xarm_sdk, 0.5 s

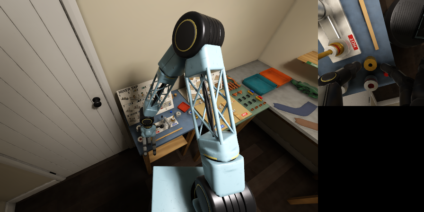R 433 280 39, 0 0 -100, -100 -10 0, 49, tips 0 -38 176, 30 123 159, 0 35 178, -30 125 157. Base. Camera 17 205 906, 64 1 -77, 1 -100 0
arm.set_servo_cartesian([433.2, 280.4, 38.6, -179.9, 0.0, -84.3])
arm.set_gripper_position(274)
arm.move_thumb(0.0, -37.6, 175.8)
arm.move_index(30.3, 122.7, 158.8)
arm.move_middle(0.0, 34.8, 178.3)
arm.move_ring(-30.3, 124.7, 156.9)
base.move(0.0, 0.0, 0.0)

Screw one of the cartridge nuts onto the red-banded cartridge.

arm.set_servo_cartesian([432.0, 278.5, 24.9, -179.8, 0.0, -84.4])
arm.set_gripper_position(275)
arm.move_thumb(0.0, -37.1, 175.8)
arm.move_index(30.3, 125.2, 156.4)
arm.move_middle(0.0, 34.5, 178.2)
arm.move_ring(-30.3, 125.4, 156.8)
